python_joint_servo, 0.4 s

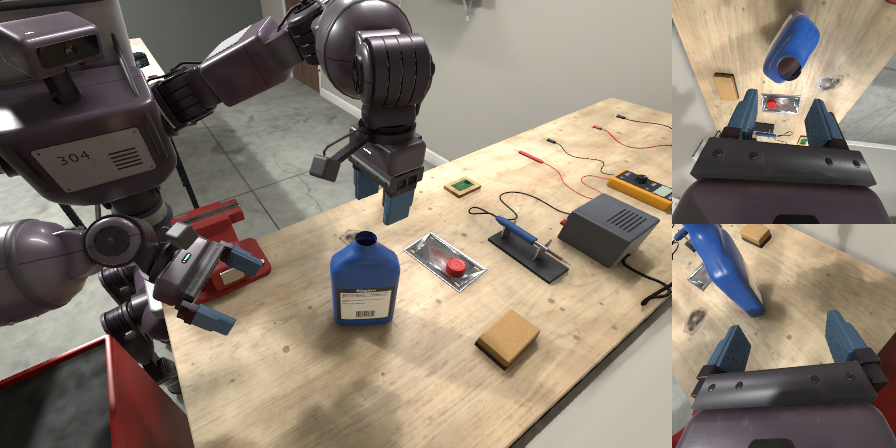R joints 99 35 -71 96 -136 44 -128, 704 151 172, 57 65 -50, 75 -66 0, 94. L joints 126 72 -103 69 115 -91 110, 745 373 278, 1 -1 -100, -100 1 -1, 60. Torso joints 175. Camera 1033 133 563, -65 37 -66, 52 86 -3
right.servo_j([1.735, 0.613, -1.237, 1.683, -2.374, 0.776, -2.237])
right.gripper.move(0.094)
left.servo_j([2.205, 1.255, -1.792, 1.213, 2.009, -1.580, 1.917])
left.gripper.move(0.060)
torso.move(0.175)

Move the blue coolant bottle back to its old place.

right.servo_j([1.737, 0.615, -1.235, 1.688, -2.375, 0.779, -2.236])
left.servo_j([2.195, 1.235, -1.799, 1.266, 2.005, -1.548, 1.950])
